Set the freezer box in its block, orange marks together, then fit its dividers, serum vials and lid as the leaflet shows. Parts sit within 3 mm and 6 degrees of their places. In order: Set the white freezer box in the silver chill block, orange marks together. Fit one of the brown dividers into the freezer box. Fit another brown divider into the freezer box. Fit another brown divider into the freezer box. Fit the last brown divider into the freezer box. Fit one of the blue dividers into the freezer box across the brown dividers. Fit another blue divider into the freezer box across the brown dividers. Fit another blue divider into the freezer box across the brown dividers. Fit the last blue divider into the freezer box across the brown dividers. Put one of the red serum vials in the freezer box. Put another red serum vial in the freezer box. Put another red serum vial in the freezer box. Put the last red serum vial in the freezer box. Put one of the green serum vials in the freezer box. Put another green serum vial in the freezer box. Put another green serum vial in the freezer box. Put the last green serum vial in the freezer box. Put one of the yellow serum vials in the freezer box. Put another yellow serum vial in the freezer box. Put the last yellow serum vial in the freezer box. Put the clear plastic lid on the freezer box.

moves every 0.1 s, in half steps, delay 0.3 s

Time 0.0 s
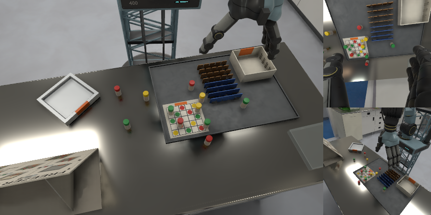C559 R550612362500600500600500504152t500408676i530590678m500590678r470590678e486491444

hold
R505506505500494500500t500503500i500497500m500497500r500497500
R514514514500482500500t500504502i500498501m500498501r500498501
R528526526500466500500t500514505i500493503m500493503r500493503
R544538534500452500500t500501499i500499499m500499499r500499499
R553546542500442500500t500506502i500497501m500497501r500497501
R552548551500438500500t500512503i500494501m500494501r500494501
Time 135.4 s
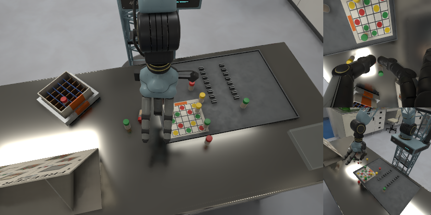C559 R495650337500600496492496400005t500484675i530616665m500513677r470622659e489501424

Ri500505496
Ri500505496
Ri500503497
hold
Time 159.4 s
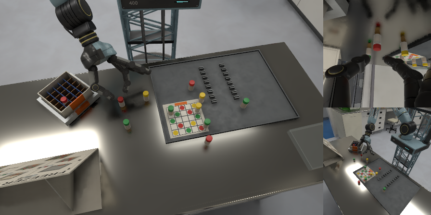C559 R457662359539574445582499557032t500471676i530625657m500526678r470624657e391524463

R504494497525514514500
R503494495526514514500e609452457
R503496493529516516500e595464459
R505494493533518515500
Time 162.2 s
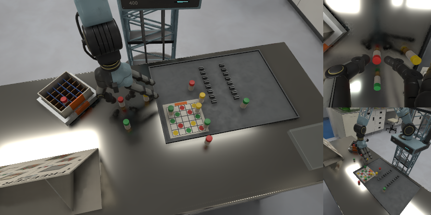C559 R459669357500600500597500522031t500471676i530625657m500526678r470625657e438508425

Rt500504500m500495500
Rt500505498m500492497r500499501
Rt500514494i500496503m500478490r500494505
R500496500t500522489i500492507m500466482r500493506
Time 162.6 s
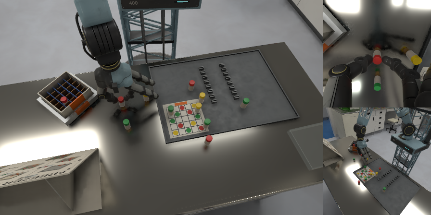C559 R459669357500600500597501522019t500478676i530625657m500521678r470625657e438508425

R502480502t500521491m500469485r500492506
R500456502500502500500t500521491i500492506m500468484r500492506
R486428504500506500500t500521491i500492506m500466483r500492506
R468410503500512498500i500492506r500492505
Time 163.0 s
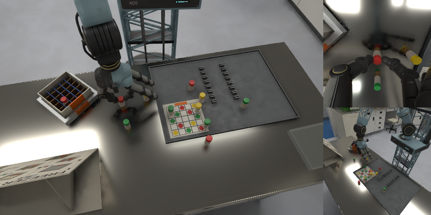C559 R459669357500600500597500522014t500480675i530621660m500518677r470620661e438508425

R430428505502524498500i500492505r500492505
R395460504502538498500r500492505
R375484503501546496500i500497502m500467483r500492505
R369490506500548498500i500495503r500492505
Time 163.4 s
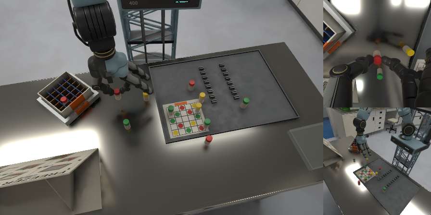C559 R457655358500600499598500518014t500481675i530612667m500518677r470611668e440502436

R368490508500546498500i500495503r500493504
R366490509500546498500i500497502
R367494506500546500500i500498501r500498501
R378496507500544500500
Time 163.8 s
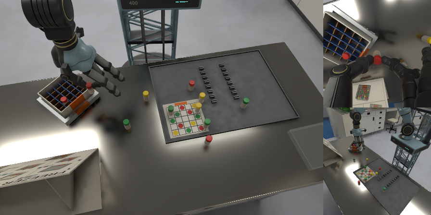C559 R432649358502600499599498487014t500481675i530606671m500518677r470601673e434500443

R400500505500536500500i500500499r500499500e464516506
R422504506500528500500i500499500
R446510506500520500500i500498501r500499500
R466510503498514502500i500495502r500498500
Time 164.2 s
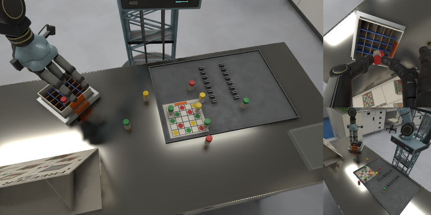C559 R405647359503600499589497455014t500481675i530601674m500518677r470597676e426503445

R482512503498508502500
R492512501
R498510500i500498501
hold
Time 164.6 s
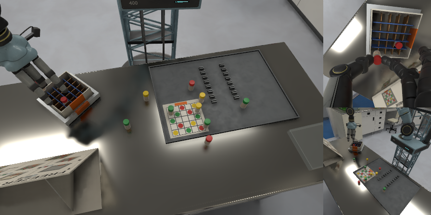C559 R392649360503600498580496441014t500481675i530599675m500518677r470595676e421506446

R502498500
hold
hold
hold
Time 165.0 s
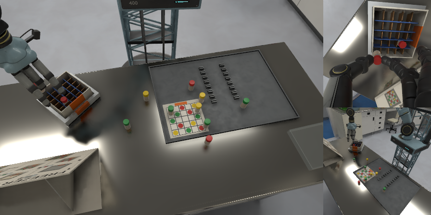C559 R390651361503600497579496439014t500481675i530596676m500518677r470594676e420507445

R500502500
R500508498
R501512496
R501512496
R502510498
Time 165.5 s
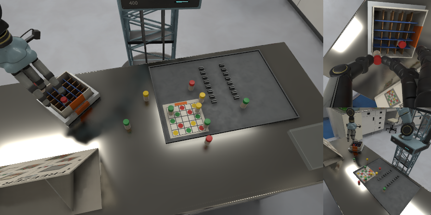C559 R391651361503600497580496440014t500481675i530595676m500518677r470594676e420507445

R500510500
R498510500
R498510500
R496510501
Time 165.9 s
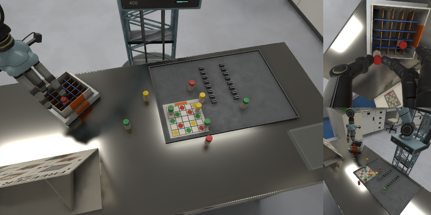C559 R391654360503600497580496440014t500481675i530595676m500518677r470594676e419508443

R498510500
R498510500
R500510500
R500510500
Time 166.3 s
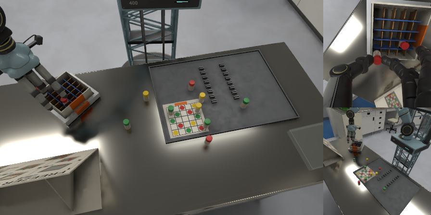C559 R390656360503600497580496440014t500481675i530595676m500518677r470594676e418509442

R500510500
R502510500
R502510502
R502508502
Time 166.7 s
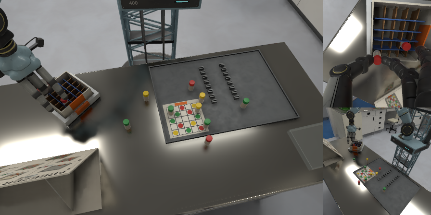C559 R390658360503600497580496440014t500481675i530595676m500518677r470594676e418510441

R502504500
hold
hold
hold
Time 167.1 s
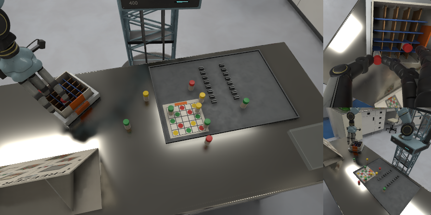C559 R390660360503600497580496440014t500481675i530595676m500518677r470594676e417511441

R500500502
Rt500516493m500474488
R500500502t500505498m500491497
Rt500499500m500500501
Rm500501500
Rt500499500
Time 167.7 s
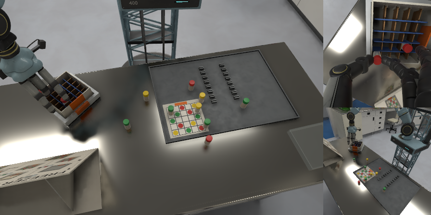C559 R391660360503600497580496440014t500481675i530595676m500518677r470594676e417511441

Rm500500499
Rt500497500i500502499m500502499r500502499
Rt500496500m500503499
Rt500496500m500503500
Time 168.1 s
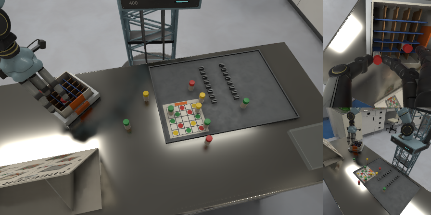C559 R391660360503600497580496440018t500479675i530595676m500521678r470594676e417511441

Ri500511494r500511494
R502496500t500497501i500518489m500502501r500519490
R502478500t500497501i500519488m500503501r500518490
R508458497i500517488r500517489
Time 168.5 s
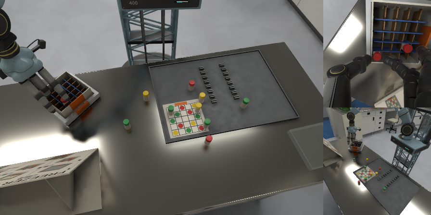C559 R391660360503600497580496440025t500475675i530597675m500523677r470596675e417511441

R541454488502502500500t500498500i500512491m500502500r500511491
R579462476502506500500i500508494r500508493
R612480464502508500500t500499500
R628492462500508500500r500503497
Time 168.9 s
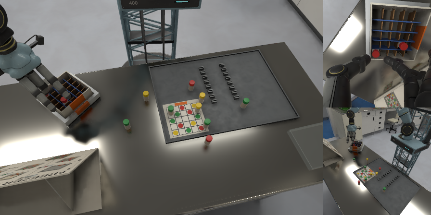C559 R392654360503600497579496439030t500473676i530618662m500526678r470618663e419509442

R632500463500508500500
R630500464500508500500
R630502466502508500500i500500499e550496468
R630504466502508500500e547500466
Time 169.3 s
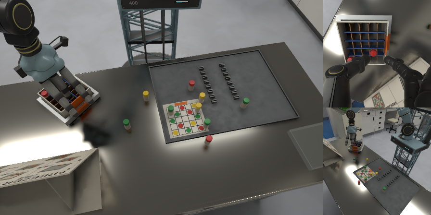C559 R416651352503600498576497435031t500472676i530624657m500527678r470624657e430504439

R630506464500508500500i500501499e551502462
R629506460500508500500e552504459
R631502457500508500500e554508457
R631500459500508500500e556510459
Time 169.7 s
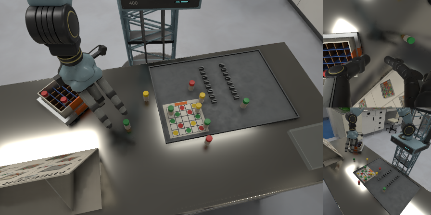C559 R444651345502600499571498430031t500472676i530624657m500527678r470624657e442503432

R629500460500508500500e556512459
R625502458500508500500e554516457
R623504459500510500500
R623506461500510500500
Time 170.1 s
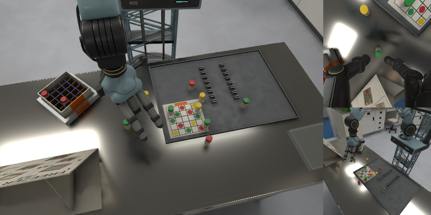C559 R472652337501600499567499426031t500472676i530625657m500527678r470624657e454504423

R623502461500508500500
R625500460500508500500
R625500460500508500500
R622502463500508500500
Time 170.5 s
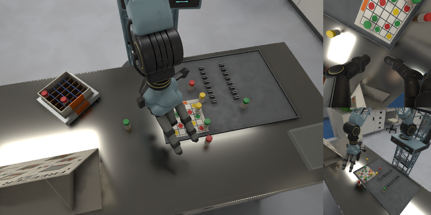C559 R499653328500600500561500421031t500472676i530625657m500527678r470624657e467509413

R604508468498506498500
R581514473498504498500
R552520484
R533522491500502500500
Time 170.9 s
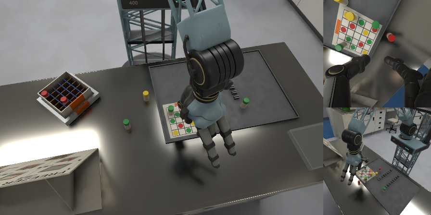C559 R525653320500600501556501417031t500472676i530625657m500527678r470624657e481515404

R516520498
R506516501
hold
hold
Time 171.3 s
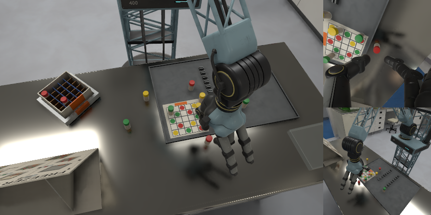C559 R536657317500600501554501416031t500472676i530625657m500527678r470624657e489521399

hold
R501518504
R501536506498500498500
R503544506
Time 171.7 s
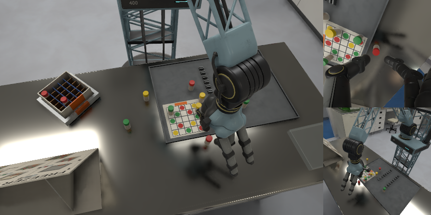C559 R537659317500600500554500416031t500472676i530625657m500527678r470624657e490522398

R501536504e498516486
R501526504
R498518502
R498508500
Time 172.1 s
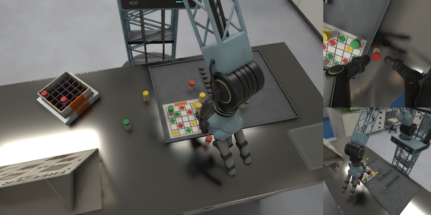C559 R537666318500600499554499416031t500472676i530625657m500527678r470624657e491524396

Rt500502500m500498500
Rt500505500m500495500
Rm500491500
Rt500505500m500495500
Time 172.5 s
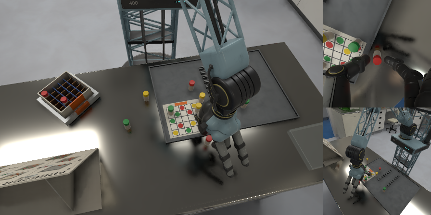C559 R537669318500600499554499416031t500472676i530625657m500527678r470624657e490526395

Rt500505500m500495500
Rt500505500m500496500
R500496502t500504499i500499501m500493498r500500501
R500476502t500513494i500494505m500478490r500497503
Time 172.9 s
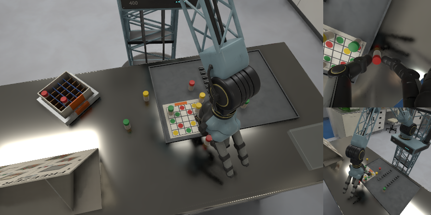C559 R537669318500600499554499416020t500477676i530625657m500520678r470624657e490526395

R497452505500502500500t500521490i500493506m500466482r500493506
R481422509500506500500t500519492i500493506m500470485r500493506
R460408514500512498500i500492506m500470485r500492506
R419432525498524498500t500519492i500492506m500469485r500492506
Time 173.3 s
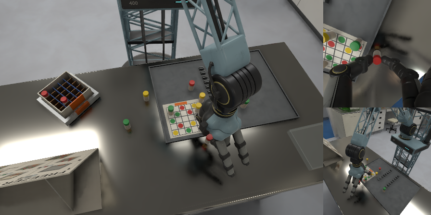C559 R537666318500600499554499416015t500480675i530622659m500518678r470623658e490525396

R384472536496534499500i500492506r500492506
R373494542496540499500i500492505r500492505
R376494548495540497500i500492505r500492505
R372494548496540499500i500494504r500492505
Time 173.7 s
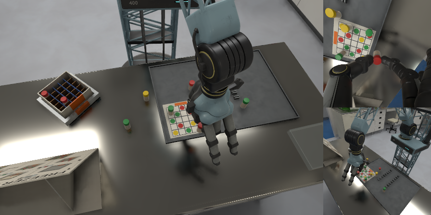C559 R524651322501600497543497410014t500480675i530613667m500518677r470614666e485514406

R366494547496540499500i500493504r500492505
R363498544496538501500i500495503r500492504
R363498542494538501500i500498501
R367496543494540501500i500498501r500496502e465478546
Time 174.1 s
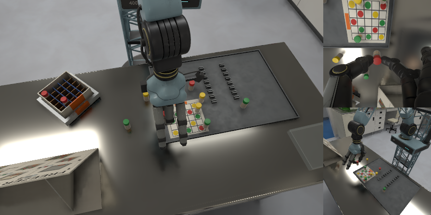C559 R497650332501600493514493401014t500480675i530605672m500517677r470604672e476504419

R370492547494540503500i500499500r500496501
R370494547494538503500
R373498544494538503500i500498500r500498501
R371498542496540503500i500497501
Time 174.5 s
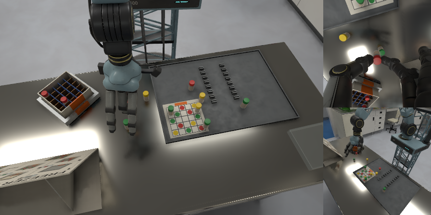C559 R468649341499599488485488402014t500480675i530600674m500517677r470597675e468498429

R375496542496538503500i500496502
R390496537497532505500
R409500528497526505500
R436506516497520505500
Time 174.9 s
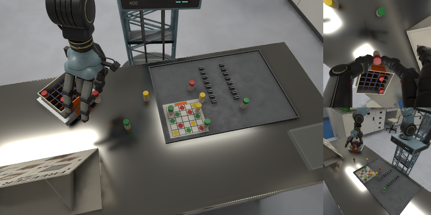C559 R440648350494599485457484411013t500480675i530597675m500517677r470595676e462495437

R457512511498514502500
R477514506
R486514502500502502500
R494508501
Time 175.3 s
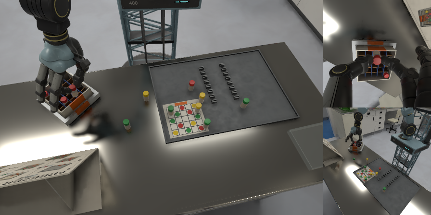C559 R422649355489598484442481421013t500480675i530595676m500517677r470595676e459495439

hold
hold
R500500500
R500504498
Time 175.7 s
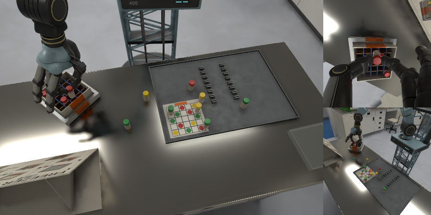C559 R419651356488598484441481422013t500480675i530595676m500517677r470595676e457496437

R498506498498502502500
R498510498
R502510500
R502510500
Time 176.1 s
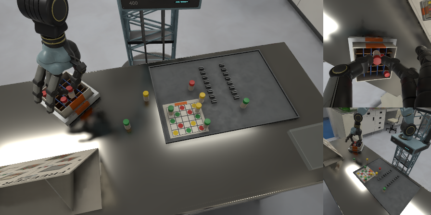C559 R419652356488598484441480422013t500480675i530595676m500517677r470595676e457496437

R500510498
R502510498
R502510500
R500510500
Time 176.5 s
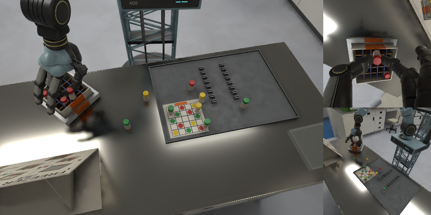C559 R419654356487598484441479422013t500480675i530595676m500517677r470595676e458497435

R500510500
R502510502
R505510505
R502508502505500495500
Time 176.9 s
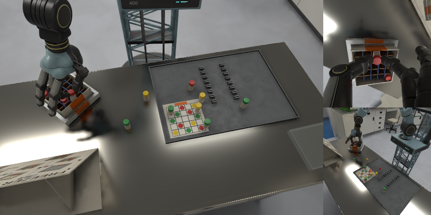C559 R419656355487598484441479422013t500480675i530595676m500517677r470595676e457498433

R497506494511500490500
R491508491514500488500
R491508491514498488500
R493508493513500490500
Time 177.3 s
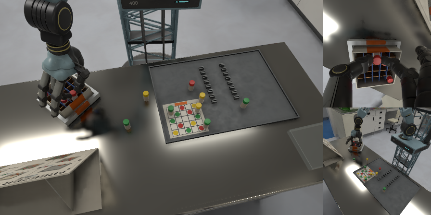C559 R420658356489598486440483422013t500480675i530595676m500517677r470595676e456499432

R497510494
R502512498
R502510500
R500510502
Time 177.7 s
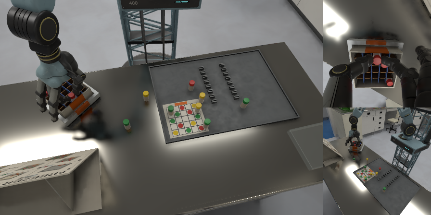C559 R418660354497600496439495421013t500480675i530595676m500517677r470595676e450503428

R500512500
R500508500
R500504500
hold
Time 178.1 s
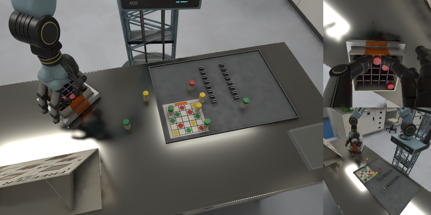C559 R418663354497600496439495421013t500480675i530595676m500517677r470595676e449504426

hold
Rt500517493m500472487
Rt500508497m500487495
R500498500t500499500m500499500
Rm500501500
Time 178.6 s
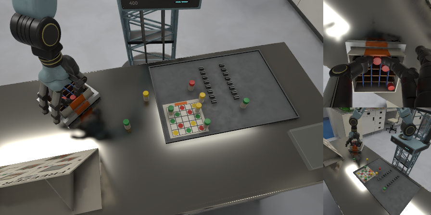C559 R418663354497600496439495421014t500480675i530595676m500517677r470595676e449505425

Rt500499500
R500500502
Rt500498500m500501500
Rt500495500m500504500
Rm500504499
